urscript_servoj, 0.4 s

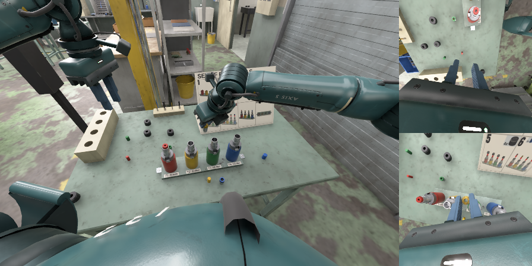R joints 94 15 -93 98 -103 68 -139, 475 72 988, 31 31 -90, 71 -70 0, 18. L joints 117 69 -96 111 -73 105 137, 387 328 1099, 0 0 -100, -100 -5 0, 31. Torso joints 390. Base. Head 12 46. Camera 108 17 1319, 68 14 -72, 21 -98 0
servoj([1.6400, 0.2556, -1.6181, 1.7069, -1.8020, 1.1785, -2.4173]) # right
rq_move(214) # right
servoj([2.0482, 1.2078, -1.6674, 1.9341, -1.2795, 1.8362, 2.3825]) # left
rq_move(184) # left
set_torso([0.390])
set_base([0.000, 0.000, 0.0000])
set_head([0.2080, 0.8011])

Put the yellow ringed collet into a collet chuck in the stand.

servoj([1.6659, 0.1589, -1.5952, 1.7644, -1.7888, 1.2052, -2.3789]) # right
rq_move(232) # right
set_head([0.2064, 0.7995])
